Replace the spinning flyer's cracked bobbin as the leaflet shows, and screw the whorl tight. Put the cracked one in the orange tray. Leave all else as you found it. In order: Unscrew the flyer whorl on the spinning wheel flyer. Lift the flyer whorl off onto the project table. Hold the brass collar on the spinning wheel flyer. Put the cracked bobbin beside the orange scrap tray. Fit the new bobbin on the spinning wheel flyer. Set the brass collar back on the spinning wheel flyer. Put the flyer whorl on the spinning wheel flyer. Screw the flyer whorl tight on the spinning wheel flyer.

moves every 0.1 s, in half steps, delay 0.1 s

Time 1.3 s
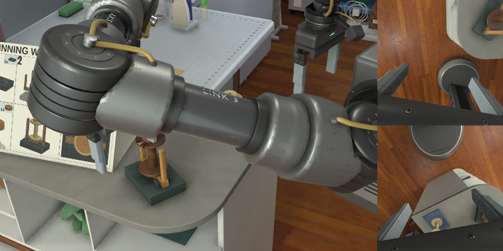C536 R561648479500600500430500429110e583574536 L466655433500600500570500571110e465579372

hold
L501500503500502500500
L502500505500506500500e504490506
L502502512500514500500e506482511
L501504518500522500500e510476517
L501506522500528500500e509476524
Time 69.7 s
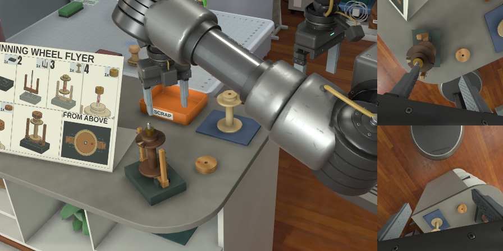C536 R561648479500600500430500429110e583574536 L480675499500600500595500531072e482586439

L460498482499516502500
L474498489499512502500
L487498494
hold
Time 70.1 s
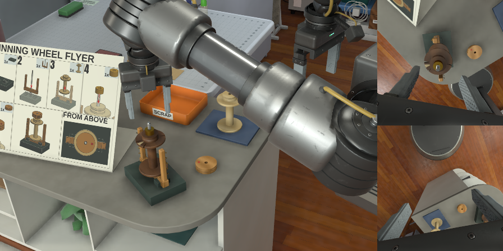C536 R561648479500600500430500429110e583574536 L471675495500600500598500519072e480585436

hold
hold
hold
L500502500
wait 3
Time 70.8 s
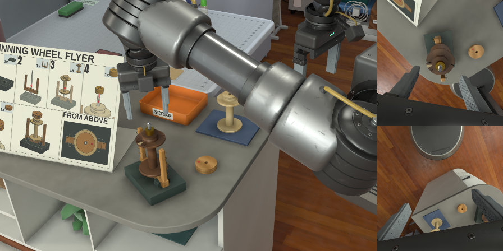C536 R561648479500600500430500429110e583574536 L470675495500600500598500518072e479586436

L500504500500500500468
L500508500
L502514501
L502518501
L500524500
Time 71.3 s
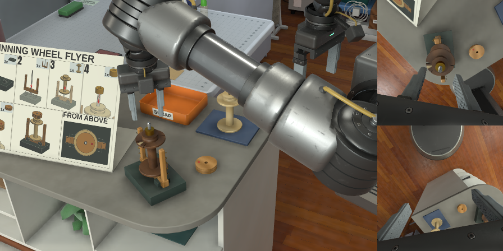C536 R561648479500600500430500429110e583574536 L470676495500600500598500518042e479587436

L500528500
L500532500
L500530500
L500528500
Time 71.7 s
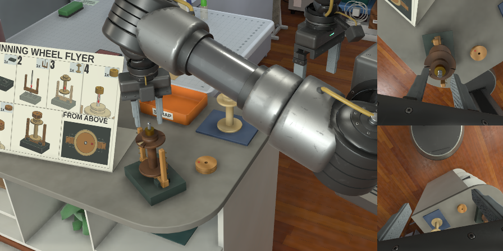C536 R561648479500600500430500429110e583574536 L470683495500600500598500518040e478591437

L500522500
L500516500
L500510500
hold
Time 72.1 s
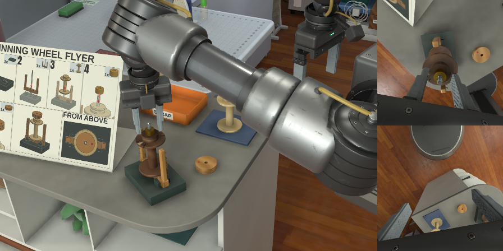C536 R561648479500600500430500429110e583574536 L470687495500600500598500518040e478593438

hold
hold
L501500498500500500460
hold
hold
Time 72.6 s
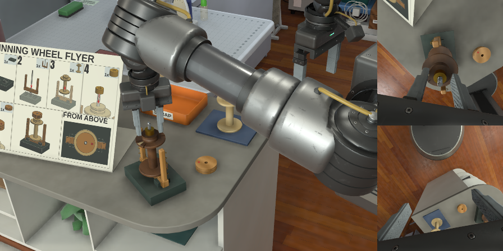C536 R561648479500600500430500429110e583574536 L470687495500600500598500518035e477594437

hold
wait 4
L500498500
L500494500
L500490500
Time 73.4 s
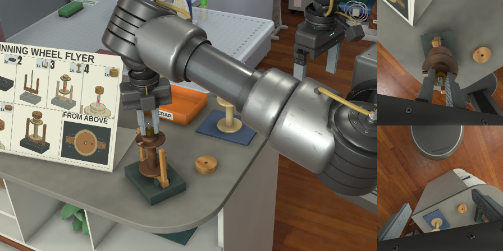C536 R561648479500600500430500429110e583574536 L470687495500600500598500518019e477594437

L502486501
L502482501
L500480500
L500478500
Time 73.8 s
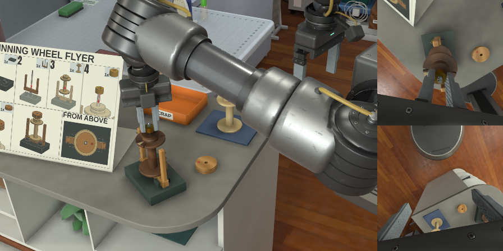C536 R561648479500600500430500429110e583574536 L470685495500600500598500518019e478592437

L500478500
L500478500
L500480500
L500482500
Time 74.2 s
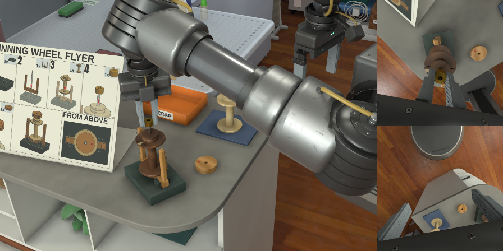C536 R561648479500600500430500429110e583574536 L470681495500600500598500518019e478590437

L500484500
L500486500
L500490500
hold
